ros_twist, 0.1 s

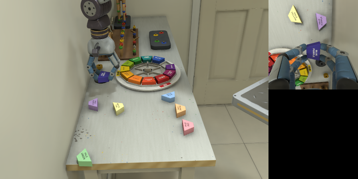R 783 322 88, 0 0 -100, 64 77 0, 33, tips 19 -24 146, 18 25 146, -18 24 146, -18 -24 146. Base. Camera 14 685 550, 71 -45 -54, -56 -83 -5

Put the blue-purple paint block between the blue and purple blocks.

twist: {linear: {x: 0.003, y: -0.096, z: 0.012}, angular: {x: 0.00, y: 0.00, z: -0.65}}
gripper: {position: 0.019}
thumb: {thumb_x: 0.000, thumb_y: 0.000, thumb_z: 0.000}
index: {index_x: 0.000, index_y: 0.000, index_z: 0.000}
middle: {middle_x: 0.000, middle_y: 0.000, middle_z: 0.000}
ring: {ring_x: 0.000, ring_y: 0.000, ring_z: 0.000}
cmd_vel: {linear: {x: 0.000, y: 0.000}, angular: {z: 0.00}}
